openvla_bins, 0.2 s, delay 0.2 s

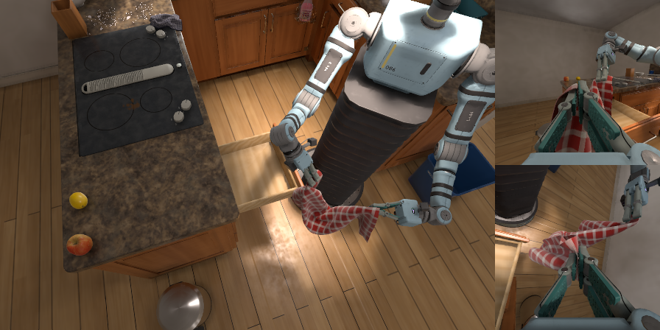R 235 50 968, 55 63 55, 42 37 -83, 2. L 432 151 917, -99 -11 -9, 6 -89 44, 2. Camera 1970, 0 -44 -90

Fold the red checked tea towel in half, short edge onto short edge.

134 134 132 151 138 142 0 122 126 136 128 125 129 0
